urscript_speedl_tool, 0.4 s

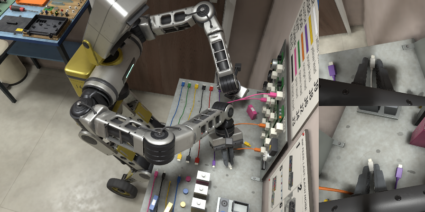R 186 924 401, 13 84 -53, -97 0 -25, 10. L 274 923 727, 36 82 45, 78 0 -63, 18. Base. Camera 939, -6 81 59, 100 8 0

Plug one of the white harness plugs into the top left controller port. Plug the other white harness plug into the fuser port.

speedl(in_tool([0.000, 0.000, 0.000, 0.00, 0.00, 0.00]), a=5) # right
rq_move(254) # right
speedl(in_tool([-0.002, 0.001, 0.000, 0.00, 0.00, 0.00]), a=5) # left
rq_move(255) # left
set_base([0.000, 0.000, 0.000])
